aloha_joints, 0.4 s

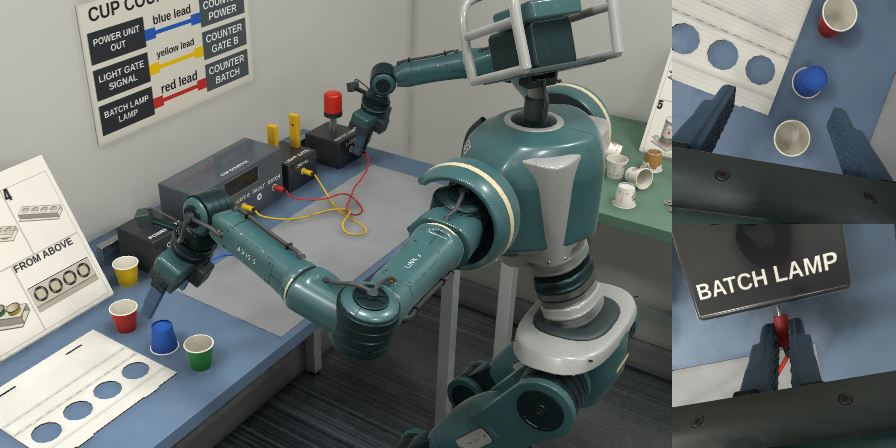R joints 101 47 -112 79 90 -62 33, 606 -318 48, 33 0 -95, -1 -100 0, 11. L joints 100 99 -87 107 84 -75 17, 416 535 153, 49 8 -87, 16 -99 0, 80. Torso joints 314. Base. Camera -502 1324 940, 51 -71 -49, -82 -58 -2
[1.753, 1.727, -1.517, 1.860, 1.459, -1.301, 0.297, 0.73, 1.763, 0.822, -1.952, 1.372, 1.566, -1.081, 0.581, 0.10, 0.314, 0.000, 0.000, 0.000]

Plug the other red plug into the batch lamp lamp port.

[1.753, 1.725, -1.518, 1.858, 1.458, -1.301, 0.297, 0.73, 1.754, 0.804, -1.946, 1.342, 1.571, -1.077, 0.569, 0.00, 0.314, 0.000, 0.000, 0.000]
